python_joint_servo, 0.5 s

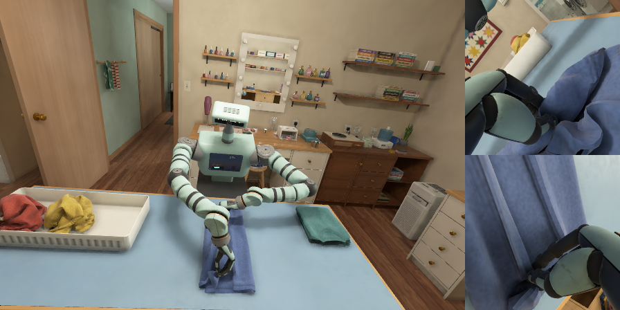R joints 101 24 -70 46 104 -77 -39, 719 -33 828, 42 -38 -82, 0 91 -42, 0, tips 15 39 103, 18 49 106, 3 37 101. L joints 81 56 -69 121 100 -36 -6, 424 -24 830, 0 -34 -94, 0 94 -34, 0, tips 15 -39 102, 19 -49 106, 5 -43 104. Torso joints 130. Base. Camera 1221 -96 1514, -91 11 -41, 7 99 11
right.servo_j([1.764, 0.424, -1.215, 0.799, 1.813, -1.347, -0.674])
right.gripper.move(0.000)
right.move_thumb(0.015, 0.039, 0.103)
right.move_index(0.018, 0.049, 0.106)
right.move_middle(0.003, 0.037, 0.101)
left.servo_j([1.409, 0.975, -1.209, 2.107, 1.742, -0.633, -0.112])
left.gripper.move(0.000)
left.move_thumb(0.015, -0.039, 0.102)
left.move_index(0.019, -0.049, 0.106)
left.move_middle(0.005, -0.043, 0.104)
torso.move(0.130)
base.move(0.000, 0.000, 0.000)

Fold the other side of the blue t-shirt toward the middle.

right.servo_j([1.762, 0.431, -1.214, 0.809, 1.812, -1.347, -0.671])
right.move_thumb(0.019, 0.071, 0.080)
right.move_index(0.016, 0.020, 0.090)
right.move_middle(0.004, 0.032, 0.098)
left.servo_j([1.412, 0.970, -1.211, 2.106, 1.736, -0.633, -0.104])
left.move_thumb(0.018, -0.070, 0.080)
left.move_index(0.016, -0.020, 0.090)
left.move_middle(0.004, -0.033, 0.098)
